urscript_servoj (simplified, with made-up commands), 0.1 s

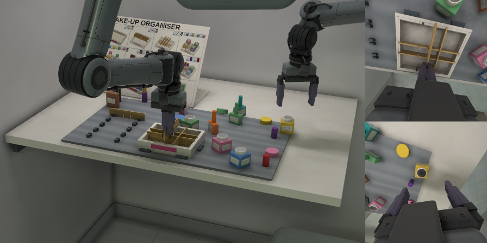R joints 9 59 -44 120 -76 -43 129, 258 -296 126, 0 0 -100, 0 -100 0, 94. L joints -25 21 -40 117 17 -85 0, 193 116 70, 0 0 -100, -46 -89 0, 2. Torso joints 585. Base. Camera -1319 312 767, 90 -14 -40, -14 -99 3
right: servoj([0.1521, 1.0380, -0.7745, 2.0886, -1.3314, -0.7454, 2.2495])
right: rq_move(0)
left: servoj([-0.4349, 0.3600, -0.6994, 2.0355, 0.2999, -1.4761, -0.0033])
left: rq_move(249)
set_torso([0.585])
set_base([0.000, 0.000, 0.0000])

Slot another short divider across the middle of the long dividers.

left: servoj([-0.4321, 0.3534, -0.6995, 2.0207, 0.2982, -1.4670, -0.0037])
left: rq_move(254)
set_base([0.000, 0.000, -0.0002])
